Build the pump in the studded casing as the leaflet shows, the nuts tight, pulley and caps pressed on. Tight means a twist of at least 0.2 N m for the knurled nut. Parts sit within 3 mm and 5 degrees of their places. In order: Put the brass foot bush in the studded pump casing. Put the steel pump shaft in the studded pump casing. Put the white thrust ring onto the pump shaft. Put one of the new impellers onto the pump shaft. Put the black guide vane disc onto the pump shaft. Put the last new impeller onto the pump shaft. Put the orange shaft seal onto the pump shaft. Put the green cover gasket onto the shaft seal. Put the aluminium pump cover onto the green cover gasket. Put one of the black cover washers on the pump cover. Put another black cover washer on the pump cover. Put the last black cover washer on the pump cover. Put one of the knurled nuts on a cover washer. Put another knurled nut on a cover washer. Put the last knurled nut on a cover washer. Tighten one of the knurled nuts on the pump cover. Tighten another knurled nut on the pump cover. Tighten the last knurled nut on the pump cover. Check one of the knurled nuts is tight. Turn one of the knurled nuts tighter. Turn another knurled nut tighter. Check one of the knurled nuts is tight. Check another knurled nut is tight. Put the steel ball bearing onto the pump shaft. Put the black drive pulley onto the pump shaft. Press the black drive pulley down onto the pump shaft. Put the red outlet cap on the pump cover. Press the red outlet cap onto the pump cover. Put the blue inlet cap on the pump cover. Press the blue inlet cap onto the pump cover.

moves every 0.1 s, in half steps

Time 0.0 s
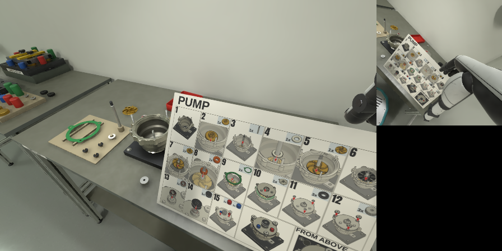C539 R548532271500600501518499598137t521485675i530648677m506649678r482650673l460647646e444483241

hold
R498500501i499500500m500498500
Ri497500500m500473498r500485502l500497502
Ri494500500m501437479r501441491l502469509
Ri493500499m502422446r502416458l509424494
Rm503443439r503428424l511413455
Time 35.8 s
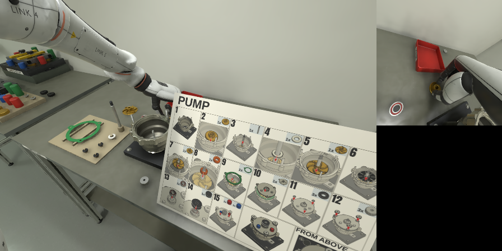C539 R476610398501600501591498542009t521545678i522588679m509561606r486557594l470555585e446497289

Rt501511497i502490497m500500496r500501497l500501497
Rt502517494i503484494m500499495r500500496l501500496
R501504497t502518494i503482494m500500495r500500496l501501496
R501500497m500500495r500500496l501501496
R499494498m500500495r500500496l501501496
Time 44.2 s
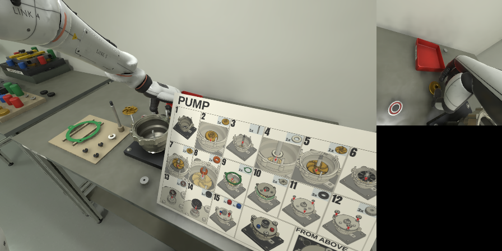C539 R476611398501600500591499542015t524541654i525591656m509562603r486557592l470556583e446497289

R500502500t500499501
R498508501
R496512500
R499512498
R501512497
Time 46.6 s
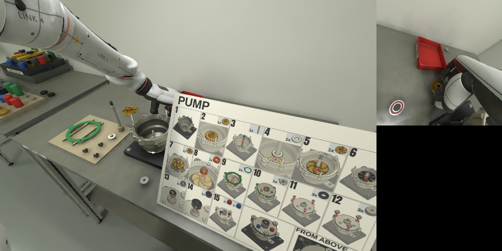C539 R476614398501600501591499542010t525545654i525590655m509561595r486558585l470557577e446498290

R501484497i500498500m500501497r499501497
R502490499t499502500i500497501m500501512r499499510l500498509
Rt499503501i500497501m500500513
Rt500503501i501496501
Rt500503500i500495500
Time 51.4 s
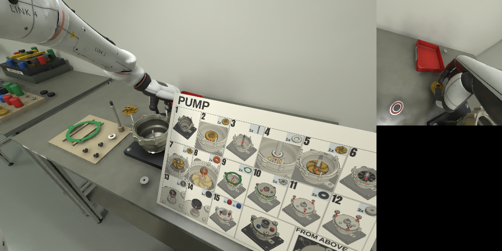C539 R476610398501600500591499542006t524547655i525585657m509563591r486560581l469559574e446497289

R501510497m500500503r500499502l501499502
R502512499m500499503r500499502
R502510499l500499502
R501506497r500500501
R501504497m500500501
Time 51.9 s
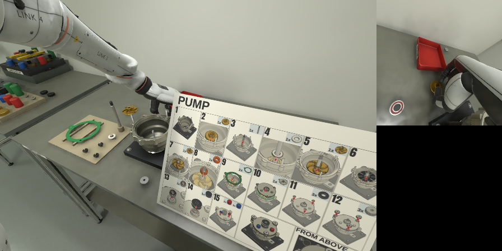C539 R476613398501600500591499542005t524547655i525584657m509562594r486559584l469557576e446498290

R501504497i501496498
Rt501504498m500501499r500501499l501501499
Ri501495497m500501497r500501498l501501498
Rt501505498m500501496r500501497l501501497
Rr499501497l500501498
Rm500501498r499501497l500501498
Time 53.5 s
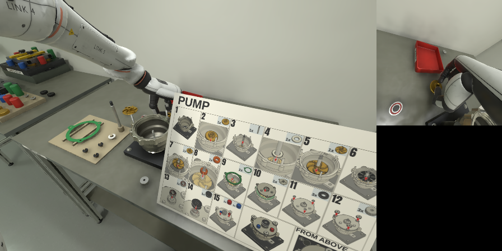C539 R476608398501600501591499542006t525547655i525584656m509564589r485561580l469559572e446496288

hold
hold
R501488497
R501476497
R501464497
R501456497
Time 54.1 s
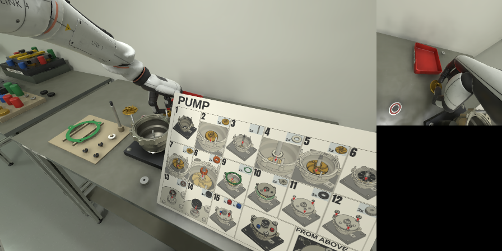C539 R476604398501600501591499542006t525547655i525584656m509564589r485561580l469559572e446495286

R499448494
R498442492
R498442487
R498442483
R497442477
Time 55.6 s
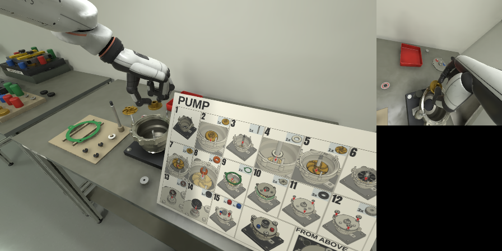C539 R470577370501600502593498536006t525547655i525584656m509564589r485561580l469559572e444484253

R490504442497506499500
R492516450
R493530461
R495538478
R496538493
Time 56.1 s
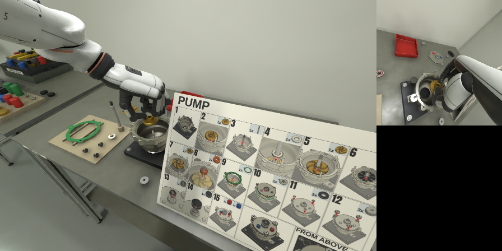C539 R468583358502600501594498534006t525547655i525584656m509564589r485561580l469559572e444483246

R500534500
R502526499
R501512497
hold
hold
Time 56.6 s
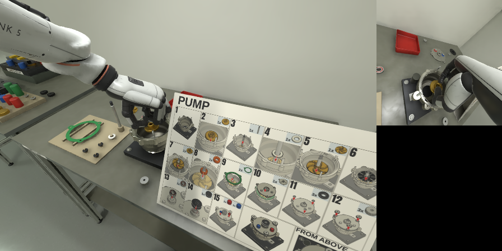C539 R468589358502600500594498534006t525547655i525584656m509564589r485561580l469559572e444483248

hold
R503502501
R504506500
R504508500
R502508499
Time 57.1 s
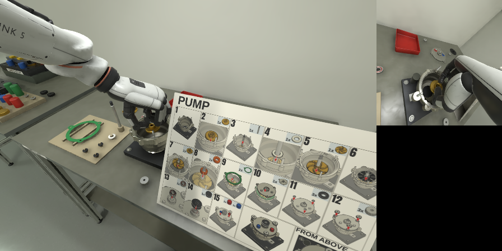C539 R468591358501600500594499534006t525547655i525584656m509564589r485561580l469559572e444483249

R499506498
R499506498
R502502499
hold
hold
hold
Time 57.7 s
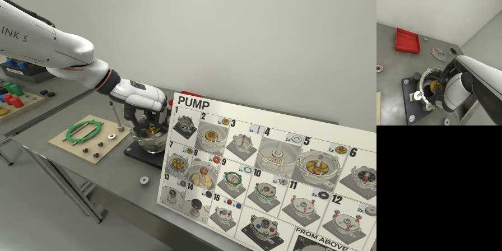C539 R468592358501600500594499534006t525547655i525584656m509564589r485561580l469559572e444483250

Rt500503499i501497499
Rt500499500i500499500
Ri500501500
Rt500498500i499502500
Rt500497500i499505500m500499506r500498505l500500504
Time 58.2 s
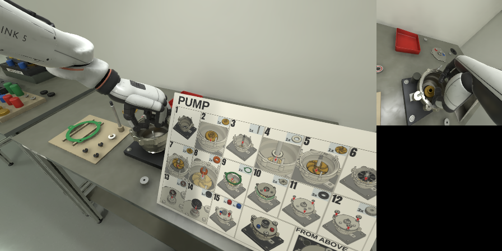C539 R468592358502600500594498534008t525546655i525585656m509564590r485561580l469559572e444483250

Rm500499508l500499505
Rm500500508r501496506l501497508
Rm500500508r500498507l501498505
Rm500500503r500499506l500500504
Rm500500503r500501505l500500502
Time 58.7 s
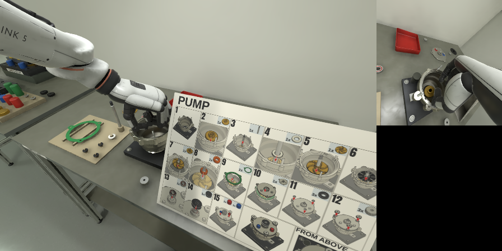C539 R468592358501600500594498534011t524544655i525589656m509563601r486557590l469557581e444483250

Rm499500503r500500503l500500502
Rr500500503
Rm500500503l501499502
Rm500500502
Rt500501500m500500502
R500496500l500499501
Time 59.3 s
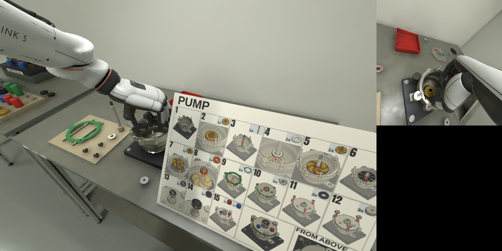C539 R468592358501600500594498534010t525544655i525589656m509562605r486557594l470556584e444483250

R500488500
R502476499
R504466498
R502460499t500499500i500501500
R500454500
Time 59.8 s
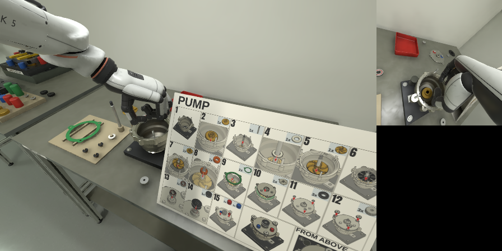C539 R468584358502600501594498534011t525544655i525590656m509562605r486557594l469555585e444483247

R496452502t499495500i499505500
R489454505
R483458511t499495500i499504500
R480464515t500495500i500504500
R482472514
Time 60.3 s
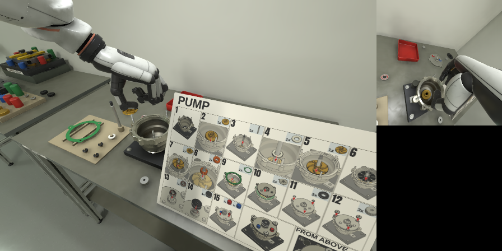C539 R465573361502600501594498534019t523538655i524595657m509562605r486557594l469555585e444483246

R485480510t500496500i500504500
R489488505
R496496502
hold
hold
Rt500499501i499502502m500500501
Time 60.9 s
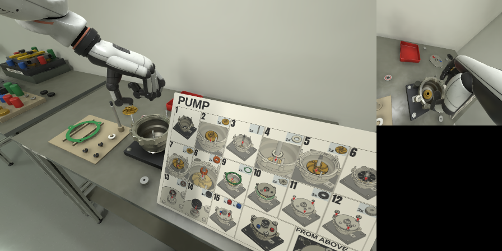C539 R462570363502600500594498534025t524534655i524599657m509562605r486557594l469555585e444483247

Rt500492510i500512513m499501516
Rt500478520i502530521m498513544
Rt502460520i504541517m499553566
Rt501458510i507534507m501582554
Rt498473501i508518500m502562528
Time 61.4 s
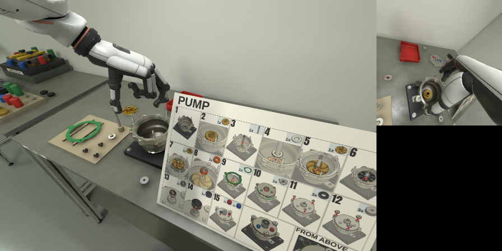C539 R462570363501600500594499534124t525490677i529645678m508625678r486557594l469555585e444483247

Rt497489498i506506499m502535503
Rt497497499m501514499
hold
Rm500506500
R496498502t500502500i501499500m500498500
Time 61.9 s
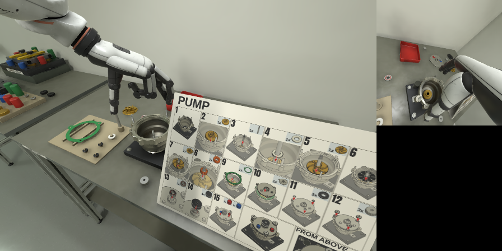C539 R462570363501600500594498534137t521484675i533648677m509649678r486557594l469555585e444483247

R490498507t500506502i500497501m500495501r500500498l501501498
R478496514t500504501i500496501m500495500r500500501l501500500
R464496521t500506501i500498500m500495500r500500501
R456496527t500509500i500493499m500491499r500500501l500500501
R450496530t500511500i501495498m500489500
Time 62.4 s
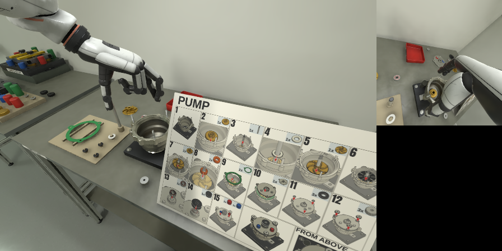C539 R453569368502600500594498534121t522495677i533636680m509638678r486557594l470555585e443484253

R447496532t500511500m500488500
R447498532t500511500i501495499m500488500
R448498531t500512500i500490500m500488500
R450498530t500511500i500487500m500488500
R450500530t500510500i500488500m500488500
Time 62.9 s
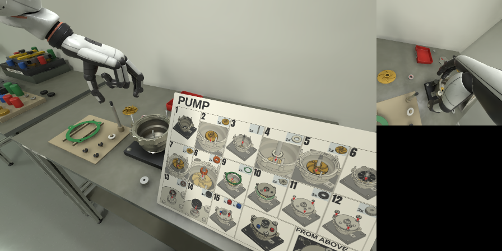C539 R439569378502600500594498533087t522513677i534623678m509619678r486557594l470555585e438486264

R448502531t500510500i500488500m500488500
R451510527t500509500i500488500m500488500
R455520526t500509500i500488500m500488500
R469528518t500509500i500488500m500488500
R487536509t500509500i500488500m500495500
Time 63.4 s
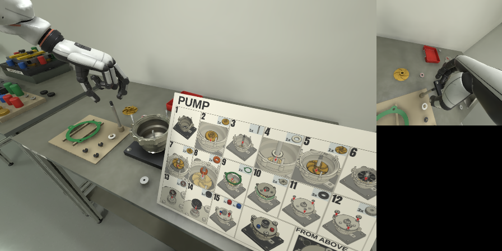C539 R427574385502600500594498534055t522527677i534604678m509600678r486557594l470555585e432490274

R500536500t500510500i500489500m500495500
R503532496t500510500i500495500m500496500
R503520496t500504500i500496500
Rt500504500
R504500498501500502500t500503499i500497500m500498500r500500499l500500499
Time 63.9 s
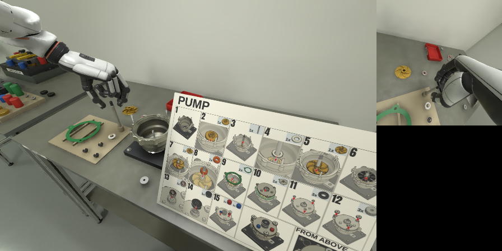C539 R427581385502600500594498534038t522536677i534595678m509595678r486557594l470555585e432491276

Rt500502500i500499500m500499500r500500499l501500500
Rr500501500
Ri500501500m500501500r500500501l500500501
hold
R503496496
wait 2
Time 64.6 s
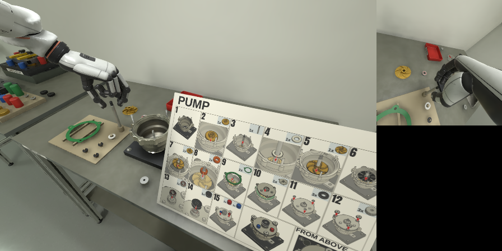C539 R427581385501600500594499534036t522538677i534595678m509595678r486557594l469555585e432491275

hold
R501502497m500499500
R500506496t500501500m501500500
R500510496i500499500m500499500
R500512496t500502500i500498500m500498500
R499516494t500504499r500500499l501500499
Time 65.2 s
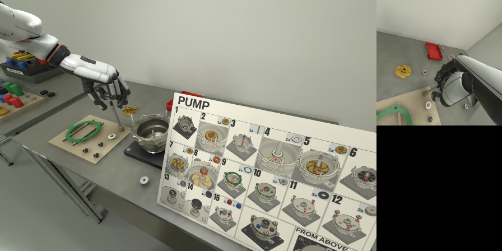C539 R427583384501600500594499534034t522539677i534594678m509594678r486557594l469555585e432491276

R499520494t499502500i500498500m500498500l501500500
R500518496t500503500l501500499
R500516496t500506499i499497499m500497499r500501497l500500497
R500510496t500499500i500499500m500499500r500500501l500500501
R501506497t500498500r500500501l500500501
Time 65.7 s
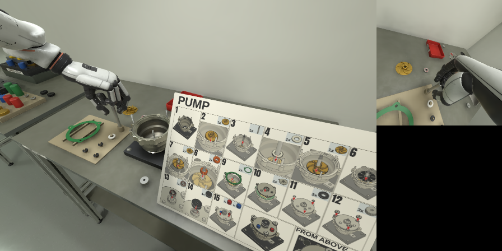C539 R426588384501600500594499534025t522545676i533591677m509591677r486557592l470556583e431491276

hold
hold
hold
Rt500505500i500495500m500495500
hold
Ri500495500m500495500
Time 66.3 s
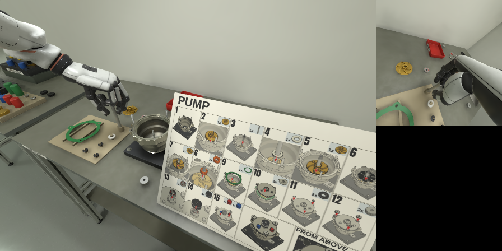C539 R426589384501600500594499534021t522545677i534587678m509587678r486557594l470555585e431491277

Rt500504500i500495500m500495500
Rt500504500i500495500m500495500
Ri500495500m500495500
Rt500504500i500494500m500495500
Rt499504500i500494500m500495500
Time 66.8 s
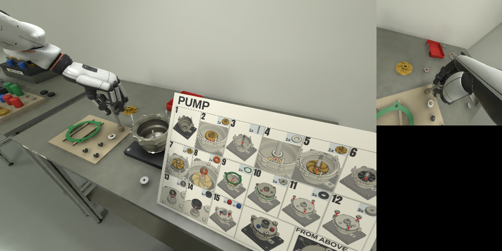C539 R426589384501600500594499534008t522551677i534580678m509580678r486557594l470555585e431491277

Rt499504500i500494500m500495500
Rt500504500i500494500m500495500
Rt500501500i499499500m500499500
Rt501509497i498496498m500497498r500500498l500500498
R501500497t502517494i498493496m499493496r500500496l501500496
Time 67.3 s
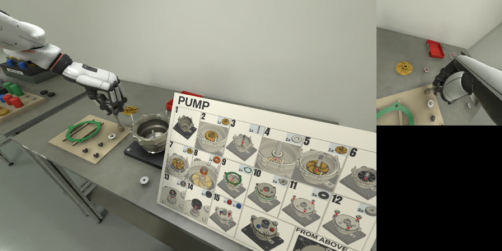C539 R426589384501600500594499534001t521554676i533576678m509577678r486557593l470556584e431491277

Rt502522491i498489495m499490494r500500496
Rt502517494i498491496m499492496r500500496l501501496
Rt501513496i498493498m500493497r500500496l501501496
Rr500500496
Rr500501496l500501497
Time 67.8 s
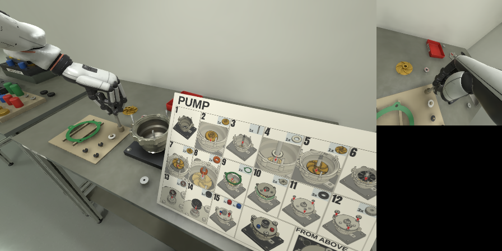C539 R426589384501600500594499534000t522557676i534575678m509576677r486557586l471557578e431491277

Rt501514495i498492497r500501496l500501497
hold
Rt501515495i497491497m499492496r499501496l500501497
R503496496
R503490496t501516494m499491496r499501497l500501498
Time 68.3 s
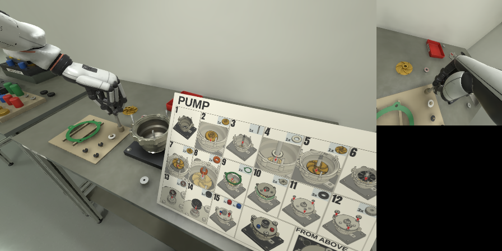C539 R426589384501600500594499534000t522557676i534575678m508575677r486558581l469558573e431491276

R504486498r500502498l500501499
R502482499
R502484499
Rt501517494i498490496m500491496r499502499
R503496496t501519493i497489495m500490495
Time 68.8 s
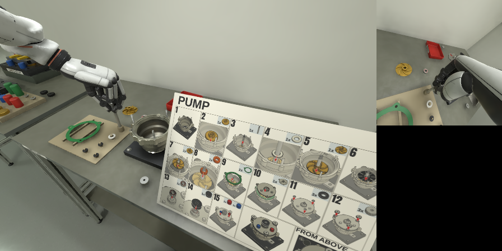C539 R426586384501600500594499534000t523558675i534574678m508575677r486561579l469559572e432491276

hold
Ri497490496
R501500497
R501506497
R501512497
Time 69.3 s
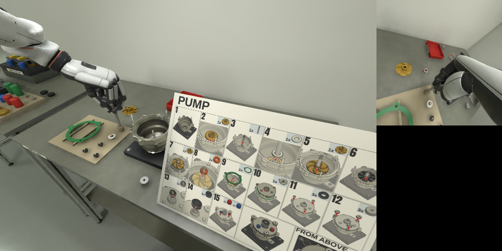C539 R426587384501600500594499534000t523558675i534574678m508575677r485561579l469559572e431491276

R501512497
R502508499t501516494i497491496m500491496r500500501l500500501
R502504499t500508497i498496498m500496498r501497504l500500504
R501504497t499497501i500505500m501504500r500499507l501498505
R500506496t498493501i500507500m501506500r500498508l502496510
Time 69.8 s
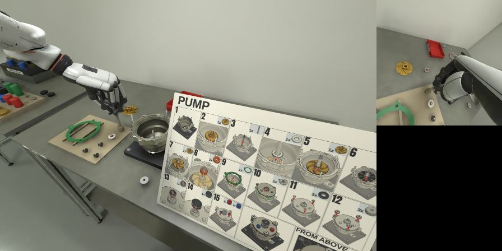C539 R426589384501600501594499534000t523557676i534576678m508577677r486559585l469558577e431491277

R501508497t498491501i500508500m501508500l501497508
R503508496t499490501i500511500m501511501
R503506496t500495500i499507500r500500503l500500503
Rt500493500i500508500m500508500r500500503
Rt500494500r500500503l501500501
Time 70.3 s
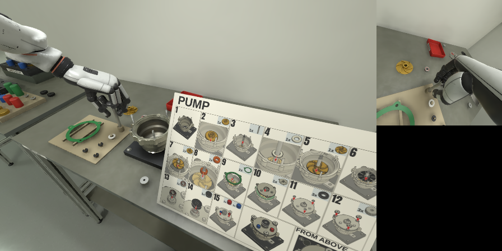C539 R426591384501600500594499534023t521545676i534589678m509590678r486558591l469556585e431492277

Rr500499502
Rr500499502
hold
hold
hold
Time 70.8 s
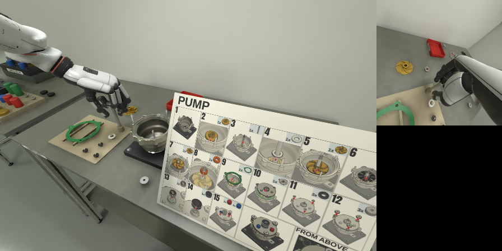C539 R426590384501600500594499534028t521542677i534591678m509592677r486557593l470556585e431492277

hold
Rt500505500i500496500m500496500
hold
Rt500505500
Rt500504500i500496500m500496500
